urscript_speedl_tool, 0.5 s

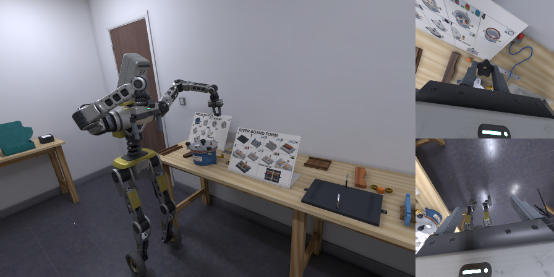R -278 262 898, 0 100 0, -64 0 -77, 110. L 45 394 1703, 11 97 21, 89 0 -45, 33. Base. Camera 699, -3 33 94, 100 9 0

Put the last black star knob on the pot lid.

speedl(in_tool([0.000, 0.000, 0.000, 0.00, 0.00, 0.00]), a=5) # right
rq_move(0) # right
speedl(in_tool([0.000, 0.000, 0.000, 0.00, 0.00, 0.00]), a=5) # left
rq_move(202) # left
set_base([-0.043, 0.000, 0.000])
